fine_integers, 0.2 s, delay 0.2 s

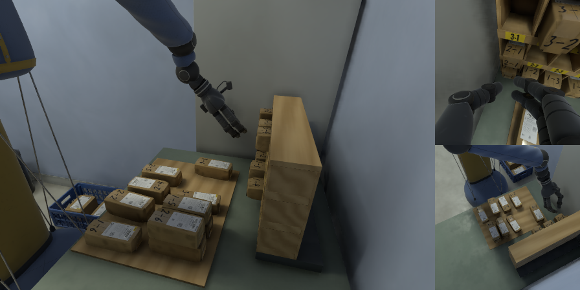R 914 184 165, 66 11 -74, 17 -99 0, 18, tips 0 -21 176, 15 21 178, -15 19 178. Base. Camera 972 -593 503, -15 87 -47, 98 18 2
91430,18370,16478,-28618,-2406,-11090,1809,0,-2073,17626,1517,2068,17834,-1517,1903,17787,0,0,0

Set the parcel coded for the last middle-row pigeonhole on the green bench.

86689,11387,17251,-28887,-1506,-11221,3349,0,-3036,17630,1517,2914,17836,-1517,2877,17788,-4,-1,1
